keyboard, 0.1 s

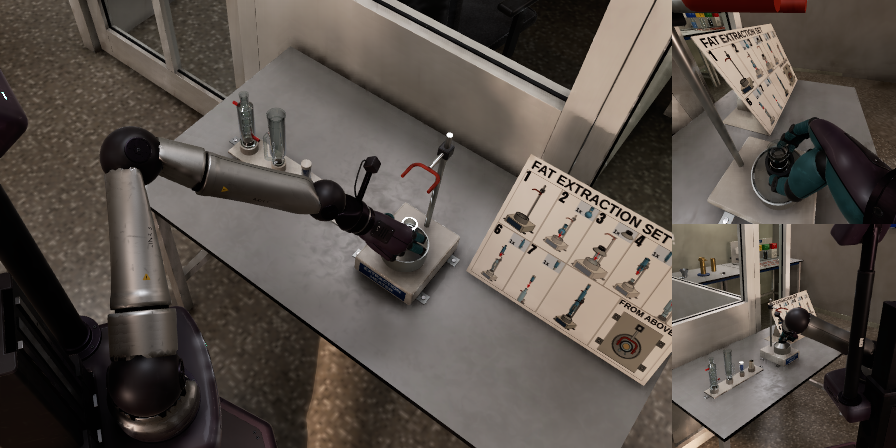R 186 1187 780, 36 82 46, 79 0 -62, 39, tips 15 19 124, 24 73 125, 6 73 125, -10 42 56, -22 41 51. Camera 1313, 3 83 56, 100 -3 0

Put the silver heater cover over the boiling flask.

> f2 x15
